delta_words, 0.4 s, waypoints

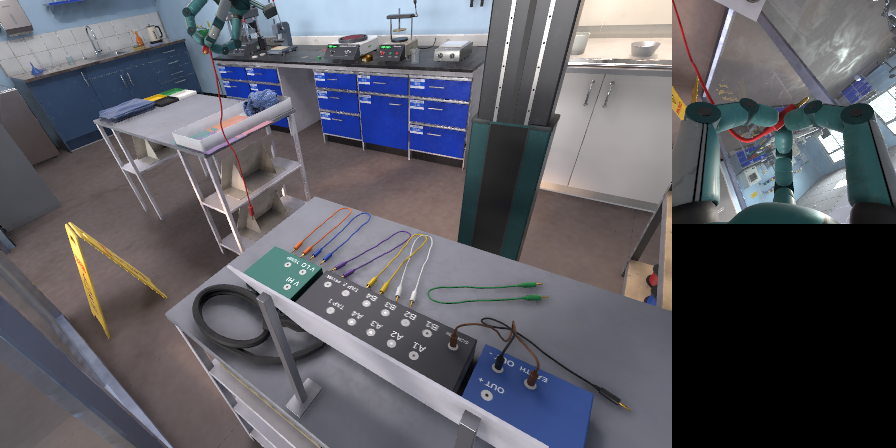R -280 102 771, -52 73 -44, -39 -66 -64, 9, tips 0 -15 137, 8 5 134, -12 7 137. Base. Camera 1503, -7 60 79, 99 12 0

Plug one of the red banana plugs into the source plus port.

R right 0 tipaway 0 close 9t500502499i500500500m504498497 B500500500
